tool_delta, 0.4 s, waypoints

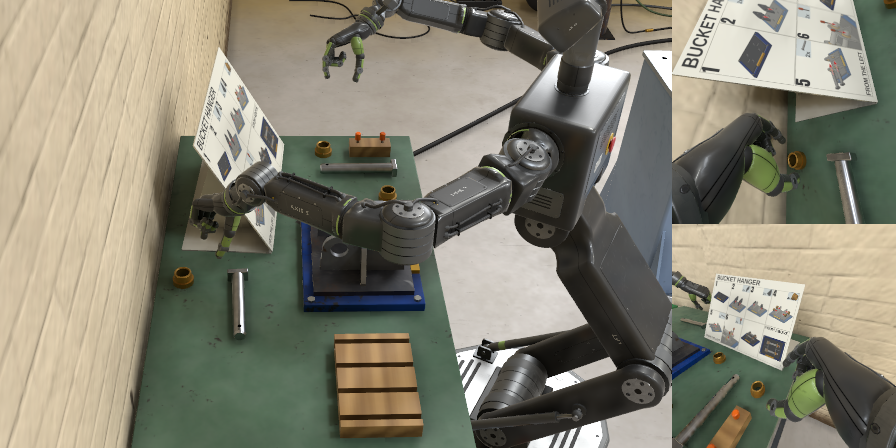R 48 1054 1954, -5 80 -60, -98 -17 -14, 36, tips 15 11 124, 15 82 125, 7 44 75, -10 40 66, -21 39 60. L -206 1123 1381, -27 95 -17, 54 1 -84, 32, tips 15 -15 124, 15 -79 125, 6 -44 75, -10 -40 66, -21 -39 60. Base. Camera 2072, 2 61 79, 100 -3 0

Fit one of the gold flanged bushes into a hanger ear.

R500500500500500500500t500500500i500500500m500500500r500500500l500500500 L461469548500498500501i500500500m500500500r500500500l500500500 B500500500
